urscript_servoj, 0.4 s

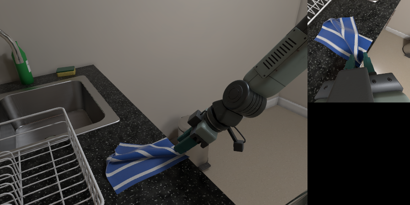R joints 63 72 39 119 -31 -8 -61, 444 -113 950, 50 42 -75, 66 -75 2, 28. Camera 12 192 1383, 78 -40 -49, -48 -87 -5
servoj([1.0982, 1.2499, 0.6873, 2.0844, -0.5332, -0.1440, -1.0574])
rq_move(179)

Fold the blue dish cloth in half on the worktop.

servoj([0.9188, 1.0090, 0.5896, 2.1102, -0.3710, -0.0091, -0.9384])
